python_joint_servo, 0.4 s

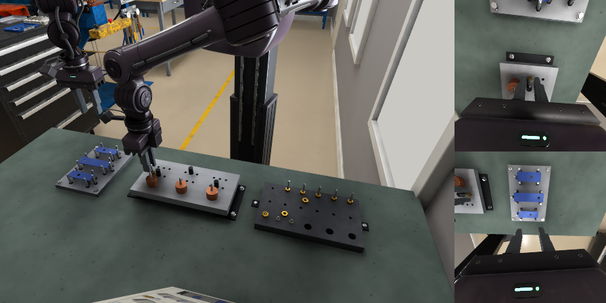R joints 119 62 -129 120 -73 5 125, 403 -284 183, 0 0 -100, 34 -94 0, 34. L joints 90 -5 -115 81 -65 3 100, 421 -75 73, 0 0 -100, -97 -23 0, 16. Torso joints 836. Base. Camera 824 395 571, -69 -38 -61, -49 87 0
right.servo_j([2.083, 1.080, -2.250, 2.095, -1.265, 0.092, 2.173])
right.gripper.move(0.034)
left.servo_j([1.563, -0.079, -2.004, 1.410, -1.143, 0.055, 1.739])
left.gripper.move(0.016)
torso.move(0.836)
base.move(0.000, 0.000, 0.000)

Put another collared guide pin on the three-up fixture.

left.servo_j([1.601, -0.060, -1.967, 1.449, -1.181, 0.073, 1.753])
